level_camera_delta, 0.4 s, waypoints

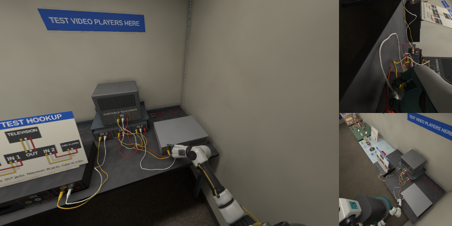R 43 643 487, -16 70 70, -98 -6 -16, 0, tips 14 43 124, 24 67 127, 5 40 64, -10 38 59, -38 96 106. Base. Head -21 32. Camera 688, 0 56 83, 100 -1 0

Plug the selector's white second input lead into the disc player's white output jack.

R500503499499500498503t499495500i499502500m500500500r500500501l505500500 B500500500
